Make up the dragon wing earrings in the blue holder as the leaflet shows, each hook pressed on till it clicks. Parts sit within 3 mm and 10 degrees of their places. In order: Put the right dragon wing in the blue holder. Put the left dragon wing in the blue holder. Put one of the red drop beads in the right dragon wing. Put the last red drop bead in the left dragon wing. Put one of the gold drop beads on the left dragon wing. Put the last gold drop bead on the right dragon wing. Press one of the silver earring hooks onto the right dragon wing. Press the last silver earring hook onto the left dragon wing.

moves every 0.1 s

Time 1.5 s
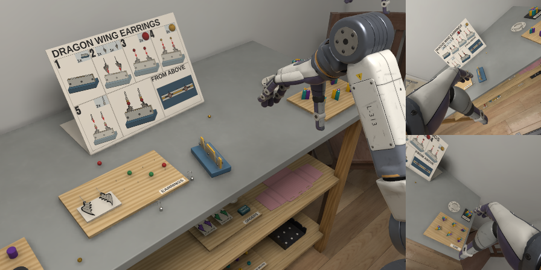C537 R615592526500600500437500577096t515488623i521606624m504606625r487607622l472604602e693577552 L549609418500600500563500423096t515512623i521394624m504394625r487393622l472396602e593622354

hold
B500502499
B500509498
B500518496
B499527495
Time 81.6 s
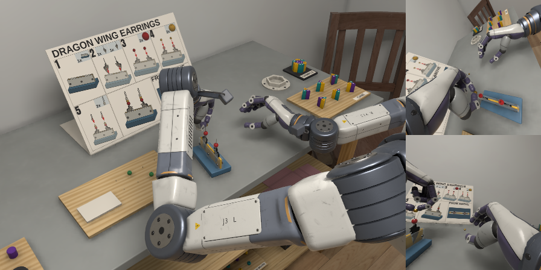C537 R534660487419552527480432571029t515525624i521569625m504569625r488570622l473572609e657637474 L504652466503600507465508407000t518465607i519446608m506457569r490459561l479460555e493643368

L500503500
L500504500
L500504500
L500504500
L500505501
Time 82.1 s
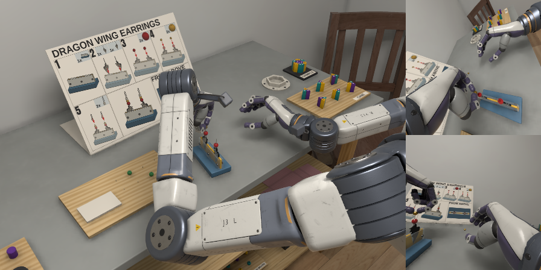C537 R534660487419552527480432571029t515525624i521569625m504569625r488570622l473572609e657637474 L503654466503600507465508407000t518465607i519446608m506457569r490459561l479460555e493644368

L499505501
L499505501
L499504500
hold
hold
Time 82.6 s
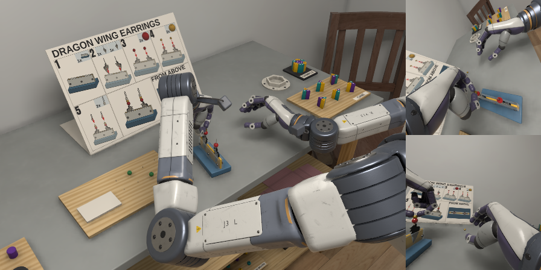C537 R534660487419552527480432571029t515525624i521569625m504569625r488570622l473572609e657637474 L503656466503600507465508407000t518465607i519446608m506457569r490459561l479460555e494645367

hold
Lt500498499i500501500
Lt500499500i500501500
Lt500502500i500498500
Lt500505501i500496499
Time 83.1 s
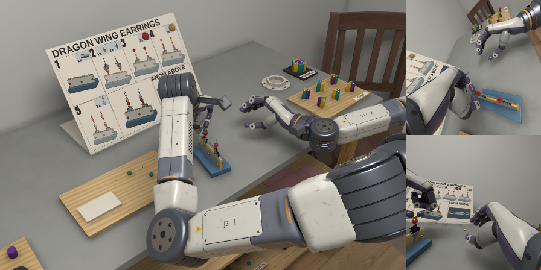C537 R534660487419552527480432571029t515525624i521569625m504569625r488570622l473572609e657637474 L503656466503600507465508407000t518466607i519446608m506457569r490459561l479460555e494645367

Lt500507500i499489499m500500501r500500501l500500501
Li498489500m500500502r500500502l500500502
Lt499503499m500500504l500501503
Lm500500504r500500502
L500498501i500499500r500500502l500501502
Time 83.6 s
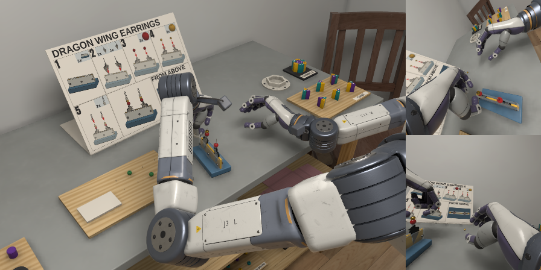C537 R534660487419552527480432571029t515525624i521569625m504569625r488570622l473572609e657637474 L503656466503600507465508407012t517473606i517434608m506457572r490459563l478461558e494645367

L500493501m500500502
L500488502r500500502
L500484505500499500500
L500488510500498500500r500501501l501500501
L501497518500498500500r500501501
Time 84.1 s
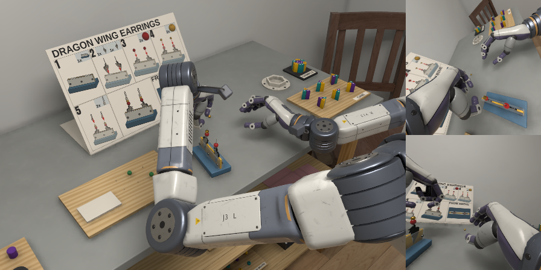C537 R534660487419552527480432571029t515525624i521569625m504569625r488570622l473572609e657637474 L503651468503600507467508406012t517473606i517434608m506457574r490459565l479461559e493642371

L502507528500497500500
L503515540500496500500
L503521547500495500500
L503525551500495501500
L502526552501495501500
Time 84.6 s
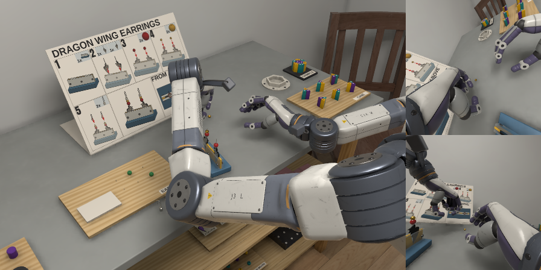C537 R534660487419552527480432571029t515525624i521569625m504569625r488570622l473572609e657637474 L504660492502600506474507404013t517473606i517434608m506457574r490460566l479461560e500640387

L503524552501495501500
L504522548501495501500
L503520540501495501500
L502518528
L500514515501498501500
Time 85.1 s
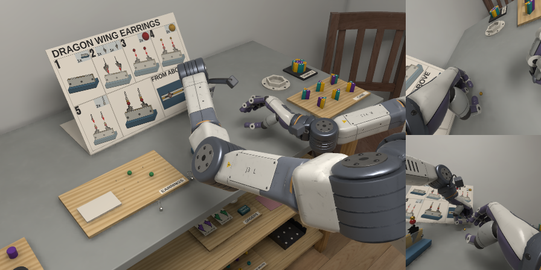C537 R534660487419552527480432571029t515525624i521569625m504569625r488570622l473572609e657637474 L506671512502600507481507402013t517473606i517434608m506457574r490460566l479461560e512633405

L499510506
L499506502
hold
hold
hold
L501502499t500495500i500505500
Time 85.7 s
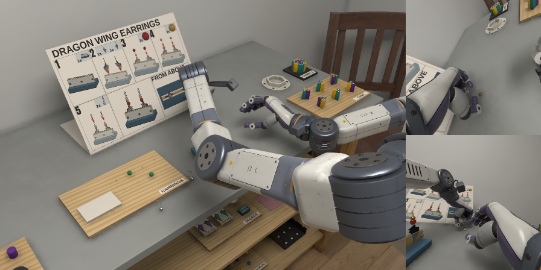C537 R534660487419552527480432571029t515525624i521569625m504569625r488570622l473572609e657637474 L505673513501600508481508402013t517473606i517434608m506457574r490460566l479461560e514633406

L502504498
L502508498i501505500
L502511498500500499500i501505500
L502511499i501505500
L502508500t500498501i500505500
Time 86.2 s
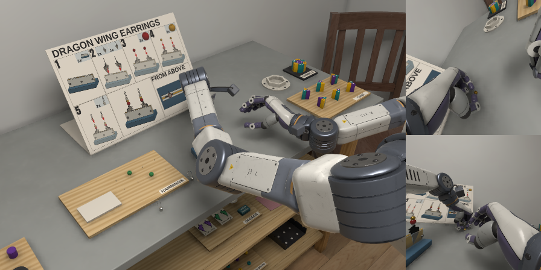C537 R534660487419552527480432571029t515525624i521569625m504569625r488570622l473572609e657637474 L506677512502600508481508402003t517468606i519441608m506457574r490460566l479461560e515635405

Lt500497500i500505499
L500502500t500496500i500505500
Lt501496500i501505500
Lt500500499i500501499l500500499
L500501500t501499498i501502498m500500498r500500498l500500498
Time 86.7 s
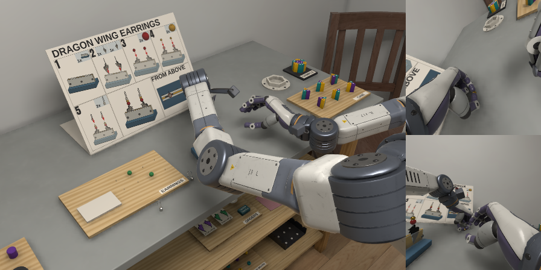C537 R534660487419552527480432571029t515525624i521569625m504569625r488570622l473572609e657637474 L507678512502600508481508402000t517465607i519446609m506457574r490460566l479461560e515636405

Lm500500497r500500497l500500497
Lt500497499i500503499m500500497
L501499500i500503499m500500497r500500497l500499498
L501498500
L500497500
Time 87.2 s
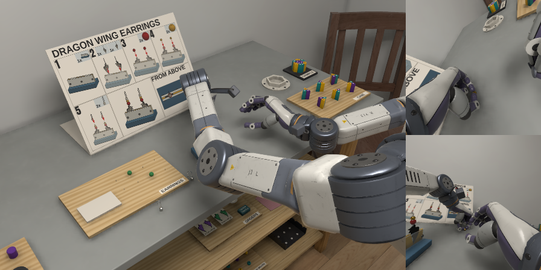C537 R534660487419552527480432571029t515525624i521569625m504569625r488570622l473572609e657637474 L507678512502600508481508402000t517465606i519446608m507457570r491460562l479460556e515636405

L500496500m500499498r499499499l500500499
L500494499
L500492497
L500489494
L500486490500501500500
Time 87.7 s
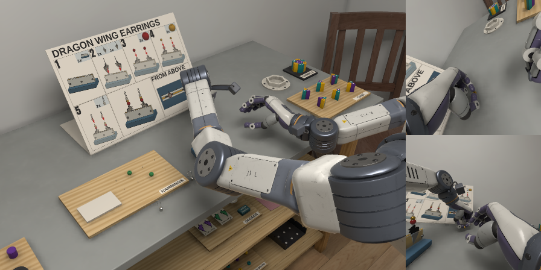C537 R534660487419552527480432571029t515525624i521569625m504569625r488570622l473572609e657637474 L507674511502600508481508402000t517465606i519446608m507456568r490459561l478460555e513636404

L500483479500502500500
L500480468500503500500
L501478459500503500500
L501476455500504500500
L502476455499504499500
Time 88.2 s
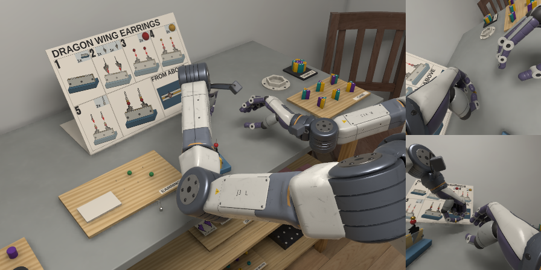C537 R534660487419552527480432571029t515525624i521569625m504569625r488570622l473572609e657637474 L507665496501600508478508403000t517465606i519446608m507456568r490459561l478460555e504642390

L502475455499504499500
L503475455499504499500
L504475454499504500500
L505476455499504500500
L505478457499504499500
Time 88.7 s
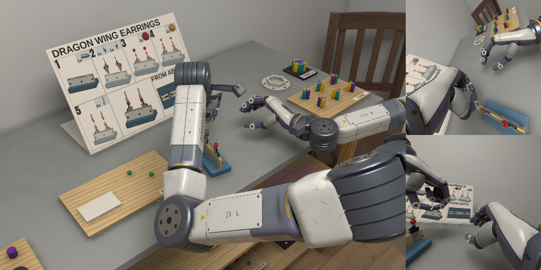C537 R534660487419552527480432571029t515525624i521569625m504569625r488570622l473572609e657637474 L509650470501600508470508405000t517465606i519446608m507456568r490459561l478460555e495644373

L504482462499503499500
L502485468499503499500
L501494475
L500503482
L500513489500502500500
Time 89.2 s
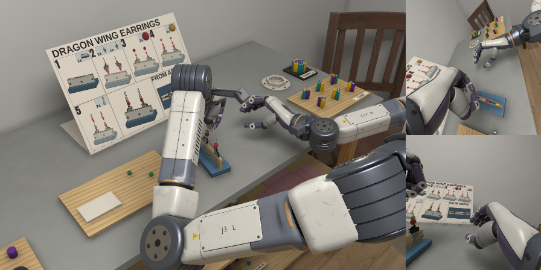C537 R534660487419552527480432571029t515525624i521569625m504569625r488570622l473572609e657637474 L511645455503600507467508406000t517465606i519446608m507456568r490459561l478460555e491644362

L500519494500502500500
L500517498
L500512499
L500506500
hold
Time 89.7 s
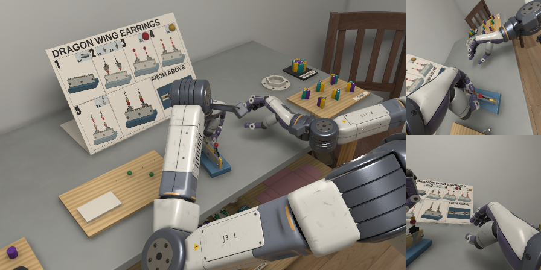C537 R534660487419552527480432571029t515525624i521569625m504569625r488570622l473572609e657637474 L511652453503600507465508407000t517465606i519446608m507456568r490459561l478460555e492647357

hold
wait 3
L500501501
L500502501
L500504501
L500504501
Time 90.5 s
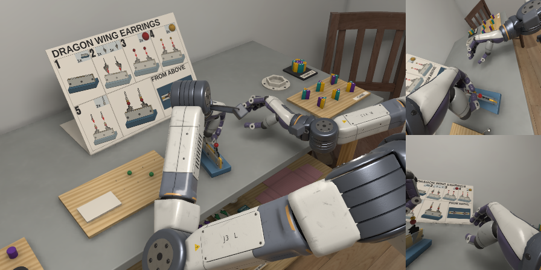C537 R534660487419552527480432571029t515525624i521569625m504569625r488570622l473572609e657637474 L511653453503600507465508407000t517465606i519446608m507456568r490459561l478460555e493647357

L500500500
hold
hold
hold
hold
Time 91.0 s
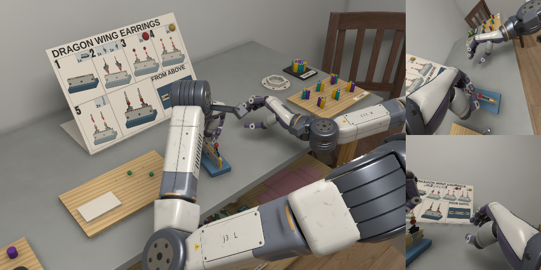C537 R534660487419552527480432571029t515525624i521569625m504569625r488570622l473572609e657637474 L511653453503600507465508407000t517465606i519446608m507456568r490459561l478460555e493647357

hold
L499499500
L499497499
L499496499
L499496499
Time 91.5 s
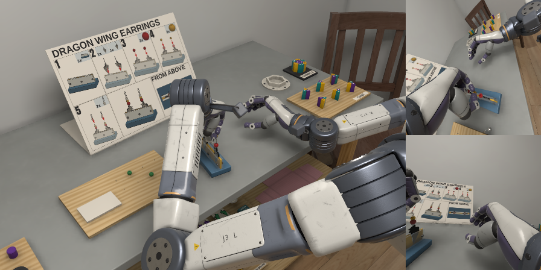C537 R534660487419552527480432571029t515525624i521569625m504569625r488570622l473572609e657637474 L510652453503600507465508407000t517465606i519446608m507456568r490459561l478460555e492646357

hold
L500499500
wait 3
L501501500
L502502500
L501503499
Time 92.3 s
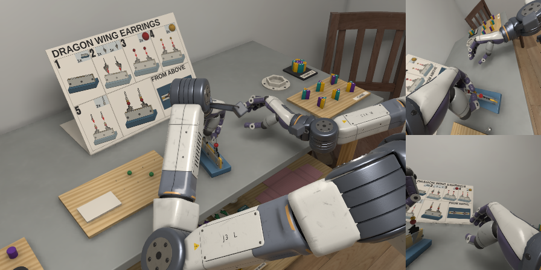C537 R534660487419552527480432571029t515525624i521569625m504569625r488570622l473572609e657637474 L511652453503600507465508407000t517465606i519446608m507456568r490459561l478460555e492646357

L500503499
L500502500
L500503500
L500504500
L500504499
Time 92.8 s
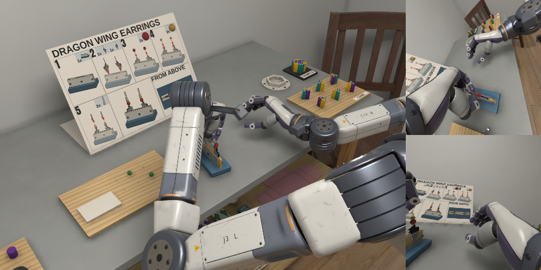C537 R534660487419552527480432571029t515525624i521569625m504569625r488570622l473572609e657637474 L511654453503600507465508407000t517465606i519446608m507456568r490459561l478460555e493647357

L500504499
L499505499
L499506499
L500505500
hold
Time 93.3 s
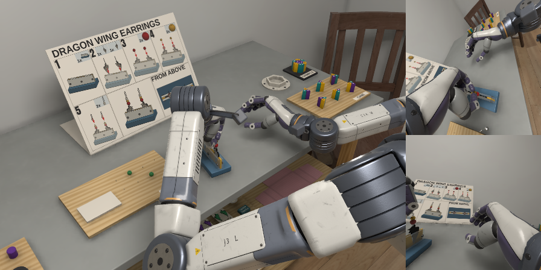C537 R534660487419552527480432571029t515525624i521569625m504569625r488570622l473572609e657637474 L510656453503600507465508407000t517465606i519446608m507456568r490459561l478460555e493648355

hold
hold
Lt501499500
Lt500499500i500501500
Lt500502500i500498500
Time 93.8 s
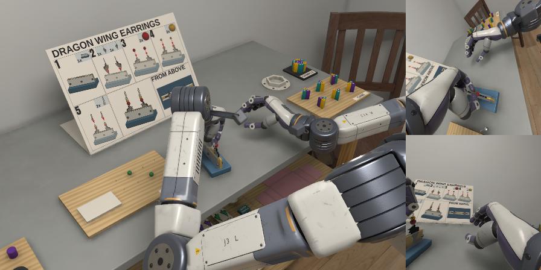C537 R534660487419552527480432571029t515525624i521569625m504569625r488570622l473572609e657637474 L511656453503600507465508407000t517466607i519446608m507456568r490459561l478460555e493648355

Lt500504500i500496500
Lt500508500i499489500m500500501r500500501l500500501
Lt500505500i499489500m500501503r500500502l500500502
Lm500501505l501501503
Li499497500r500500502
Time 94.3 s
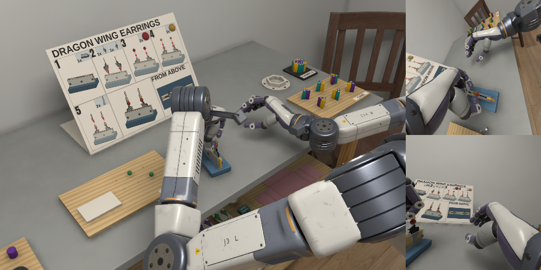C537 R534660487419552527480432571029t515525624i521569625m504569625r488570622l473572609e657637474 L511656453503600507465508407012t517472606i518434608m507457572r490459563l479461558e493648355

L500498500m500500503r500500502l500500502
L500494500r500500502
L500487500r500500502l500500501
L501477500
L502466500
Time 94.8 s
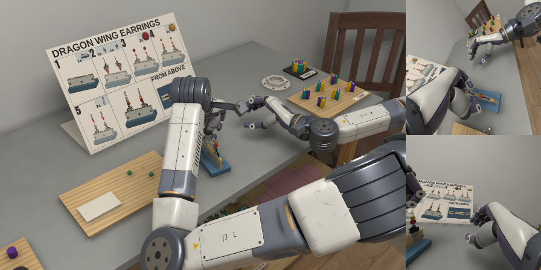C537 R534660487419552527480432571029t515525624i521569625m504569625r488570622l473572609e657637474 L511649453503600507465508407012t517472606i517434608m507457574r490460566l478461559e492646357

L502456501
L501451502
L500449501
L499451500
L498456500
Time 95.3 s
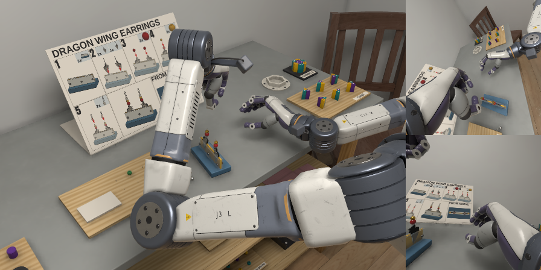C537 R534660487419552527480432571029t515525624i521569625m504569625r488570622l473572609e657637474 L511624453503600507465508407012t517472606i517434608m507457574r490460566l478461559e487634368

L498465500
L499476500
L500486500
hold
L500499500
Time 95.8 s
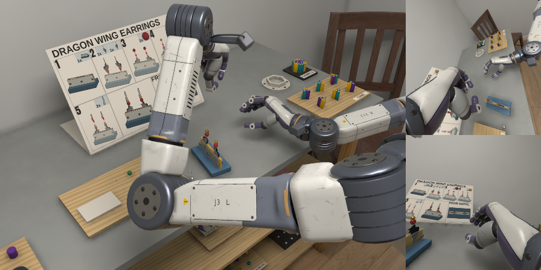C537 R534660487419552527480432571029t515525624i521569625m504569625r488570622l473572609e657637474 L511615453503600507465508407012t517472606i517434608m507457574r490460566l478461559e486628374

hold
hold
R498499501500498500500 L500499499500503500500
R495498502499496499500 L499500499500506500500
R489498505499492498500 L497506498500511500500
R484500507498488498500 L496515496500516500500
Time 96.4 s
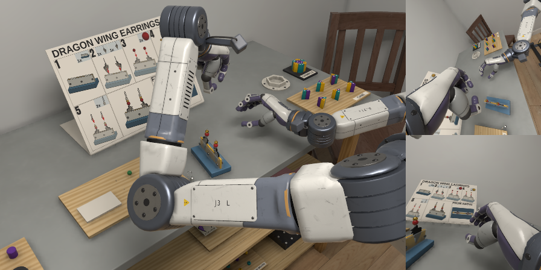C537 R530660488418554520473433570029t515525624i521569625m504569625r488570622l473572609e657636475 L510616452504600507454508411012t517472606i517434608m507457574r490460566l478461559e486628373

R480501508497485497500 L495520495500522500500
R479501509498483497500e491486507 L494522495500526500500
R479501510498483497500 L495523496500528500500
R480502510498484496500 L496524496500528500500e499499499
R480500509498484496500 L495523496500528500500e496493499
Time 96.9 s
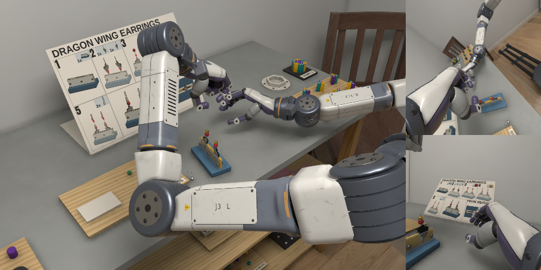C537 R519661492420559493450438561029t515525624i521569625m504569625r488570622l473572609e651630477 L508628450506600505419508442012t517472606i517434608m507457574r490460566l478461559e487631372

R479500509498483496500 L493523495500528500500e494489499
R478502508499483496500 L492523495500528500500e494486501
R479503507499484496500e470520483 L492523495500528500500e495484503
R482505504499486497500 L493523495500528500500e496484506
R485505500499489498500 L494523494500528500500e497485509
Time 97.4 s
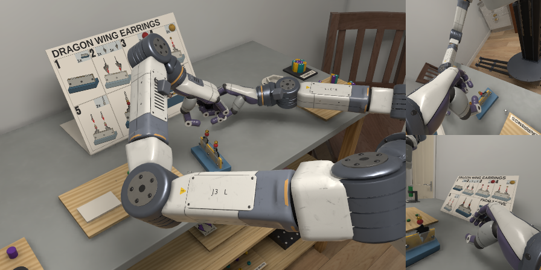C537 R510662494428563472432443546029t515525624i521569625m504569625r488570622l473572609e637638471 L504639447508600501401508485012t517472606i517434608m507457574r490460566l478461559e484624373

R491508496500494498500 L495523494500528500500e499485511
R496505495 L495523495500528500500e500485512
R500503496500500500500 L496524495500528500500e501486514
L496524495500528500500e502487515
L495524496500529500500e504488516
